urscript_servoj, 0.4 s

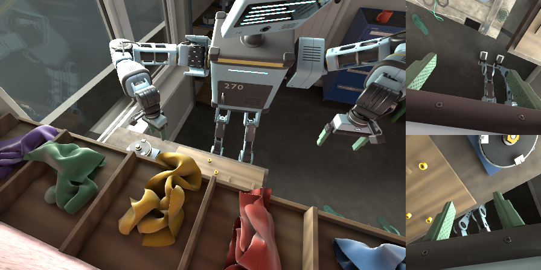R joints 141 70 -121 119 -83 83 74, 408 -359 1011, 1 0 -100, -48 -88 0, 60. L joints -10 127 36 110 120 -80 38, 432 340 1122, 0 0 -100, 0 -100 0, 110. Torso joints 457. Base. Camera 940 -54 1685, -63 -12 -76, -18 98 -1
servoj([2.4546, 1.2264, -2.1156, 2.0779, -1.4442, 1.4474, 1.2972]) # right
rq_move(115) # right
servoj([-0.1763, 2.2170, 0.6340, 1.9129, 2.0922, -1.3965, 0.6602]) # left
rq_move(0) # left
set_torso([0.457])
set_base([0.000, 0.000, 0.0000])

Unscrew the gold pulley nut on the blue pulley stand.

servoj([2.4145, 1.3355, -2.1143, 1.9325, -1.4967, 1.4698, 1.9613]) # right
servoj([-0.1792, 2.2182, 0.6334, 1.9124, 2.0914, -1.3946, 0.6600]) # left
set_base([0.000, 0.000, -0.0001])
